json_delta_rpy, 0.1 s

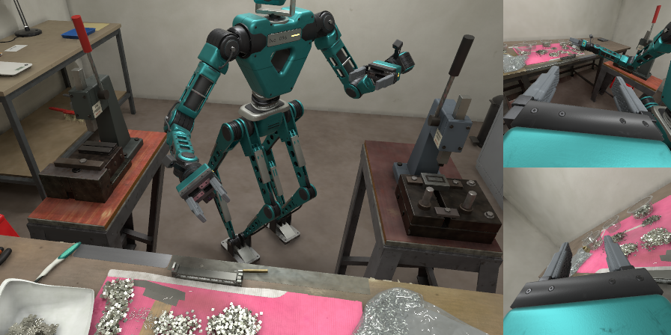R 537 -584 921, 97 -20 11, -12 -86 -49, 58. L 405 83 1018, 3 -100 -7, -100 -2 -5, 94. Camera 1087 -892 1464, -65 50 -57, 60 80 1

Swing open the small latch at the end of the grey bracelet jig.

{"right": {"position": {"x": 4.7, "y": -1.7, "z": -5.9}, "rotation": {"roll": 1.8, "pitch": -0.2, "yaw": -3.7}}, "left": {"position": {"x": 0.0, "y": -0.1, "z": 0.0}}}
